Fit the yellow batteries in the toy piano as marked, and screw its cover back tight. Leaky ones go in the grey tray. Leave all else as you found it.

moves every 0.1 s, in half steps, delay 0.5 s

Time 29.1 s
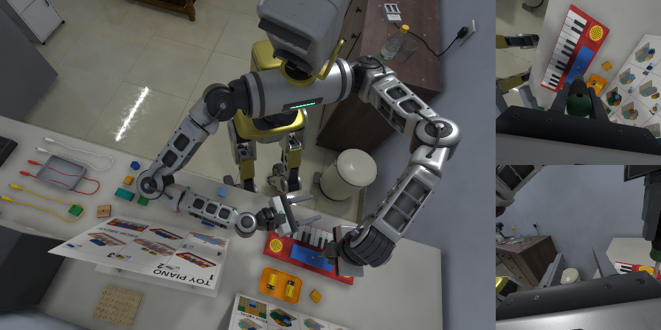C567 R563682294596506527527500404054e444676308 L569679260500600500480500402033e613618317

L500498500500616500500
L500500500500618500500
L500500500500618500500
L500500500500616500500
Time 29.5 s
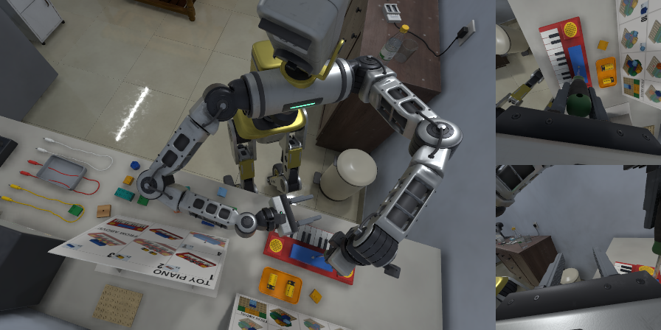C567 R563682294596506527527500404054e444676308 L569677260501600500416501446033e614620316

L498500501502616499500
L500500500502618499500
L500500500500618500500
L500500500500618500500
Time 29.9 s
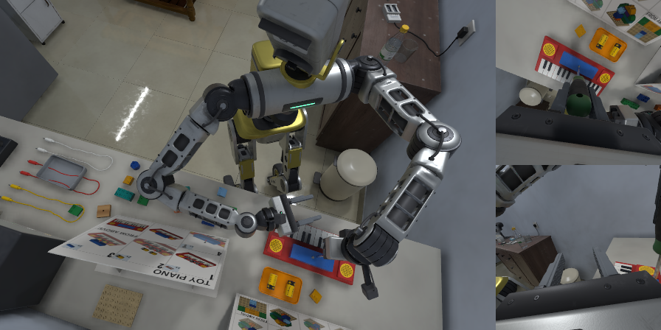C567 R563682294596506527527500404054e444676308 L569676260500600500404501530033e615623316

L500500500501618502500
L500500500500616500500
L502500499500616500500
L498500501502618499500
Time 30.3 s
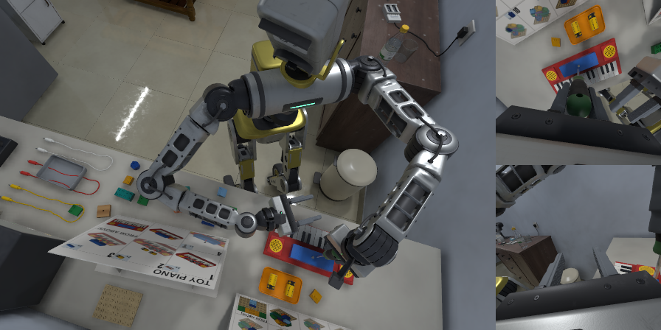C567 R563682294596506527527500404054e444676308 L568676260501600500451500587033e615624315

L498500501502616499500
L500500500500602500500
L500498500500584500500
L500498500500558500500
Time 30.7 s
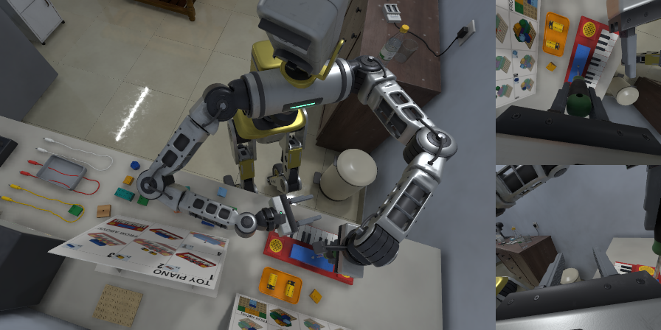C567 R563682294596506527527500404054e444676308 L569676260500600499545500589033e615627315

L500498500500536500500e500494500
L502500499500518500500e501494502
R500500500
hold
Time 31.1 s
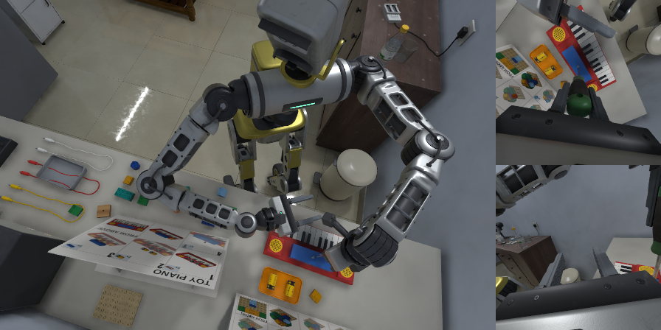C567 R563682294596506527527500404054e444676308 L569676260500600500595500531033e615628315

hold
L498516499
L498534499
L499536498
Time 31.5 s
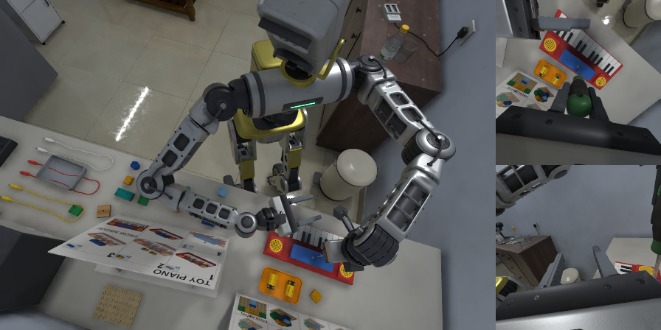C567 R563682294596506527527500404054e444676308 L569676260500600500600500507033e615628315

L501526498
L500518500
L500514500
L500510500500490500500
